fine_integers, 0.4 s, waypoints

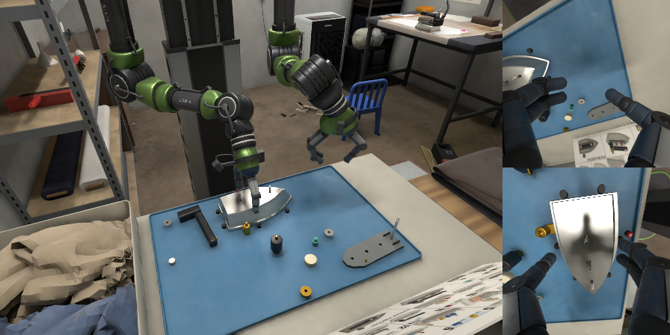R 382 -25 871, 0 0 -100, -100 3 0, 90, tips 0 -54 145, 12 54 147, -12 53 147. L 430 199 950, 0 0 -100, 48 88 0, 51, tips 0 35 132, 12 -33 133, -12 -34 133. Base. Camera 975 -220 1419, -76 26 -59, 36 93 -4
38239,-2464,87130,-21896,22510,71,9050,0,-5438,14502,1151,5355,14653,-1152,5289,14651,43047,19913,94977,-7808,-30410,51,5138,0,3481,13225,1151,-3338,13287,-1152,-3397,13350,0,0,0

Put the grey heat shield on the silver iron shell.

40512,-15639,93760,-17150,26250,-13,9117,0,-5516,14491,1152,5399,14651,-1152,5326,14648,52113,20302,89603,-14680,-27743,78,5178,0,3538,13241,1152,-3354,13272,-1152,-3419,13333,5,-6,-2
